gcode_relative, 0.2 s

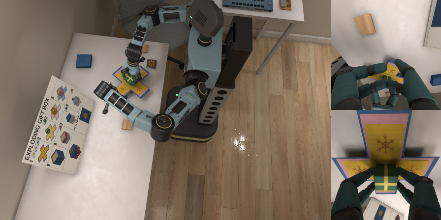R 421 108 866, 16 22 -96, -82 57 0, 39, tips 19 -27 131, 19 28 130, -19 27 131, -19 -28 130. L 457 277 935, -6 -23 -97, 98 -21 -1, 17, tips 11 27 140, 19 -6 104, -19 -6 106, -19 7 106. Base. Camera 171 764 2118, 2 -37 -93, -99 -12 2

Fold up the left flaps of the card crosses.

T1 G91 G1 X-0.1 Y0.0 Z0.8 A0.0 B0.0 C0.0 S24.1
T2 G91 G1 X5.5 Y-6.2 Z-11.6 A-5.7 B1.3 C-1.4 S19.9
T2 M100 (thumb) 1.8 4.1 0.3
